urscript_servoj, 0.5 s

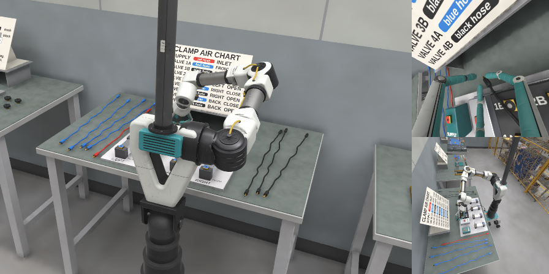R joints 114 7 -112 90 -110 46 65, 646 200 914, 56 35 -75, -64 -40 -66, 25, tips 0 -17 198, 18 10 199, -17 9 199. Torso joints 282. Base. Camera -998 -439 1803, 84 25 -48, 31 -95 5
servoj([1.9849, 0.1248, -1.9630, 1.5659, -1.9270, 0.8043, 1.1414])
rq_move(218)
set_thumb([0.000, -0.017, 0.198])
set_index([0.018, 0.010, 0.199])
set_middle([-0.017, 0.009, 0.199])
set_torso([0.282])
set_base([0.000, 0.000, 0.0000])

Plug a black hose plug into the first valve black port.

servoj([1.9983, 0.1207, -1.9791, 1.6423, -2.0894, 0.8181, 1.3356])
rq_move(212)
set_thumb([0.000, -0.021, 0.199])
set_index([0.019, 0.010, 0.199])
set_middle([-0.019, 0.011, 0.200])
set_torso([0.280])
